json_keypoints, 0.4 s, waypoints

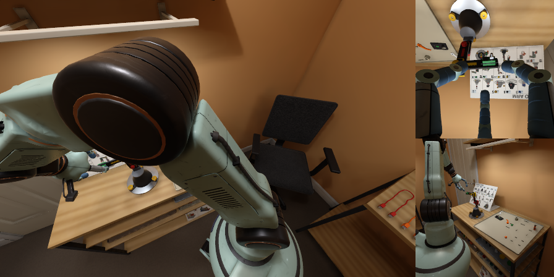R 505 234 1110, 41 -26 -87, 80 57 20, 62, tips 0 -39 147, 34 19 147, -34 20 147. Base. Head -48 48. Camera 23 151 1553, 45 -50 -74, -74 -67 0
{"arm": {"points": [455.7, 265.0, 1215.4, 472.3, 210.6, 1102.1, 537.4, 257.3, 1118.7], "thumb": [0.0, -38.7, 146.9], "index": [33.8, 19.0, 147.0], "middle": [-33.8, 19.9, 147.0]}, "base": [0.0, 0.0, 0.000], "head": [-0.839, 0.839]}

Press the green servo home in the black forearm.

{"arm": {"points": [479.7, 252.9, 1219.5, 478.2, 214.8, 1098.6, 553.2, 241.9, 1116.8], "thumb": [0.0, -38.8, 146.9], "index": [33.9, 19.0, 146.9], "middle": [-33.8, 20.0, 146.9]}}
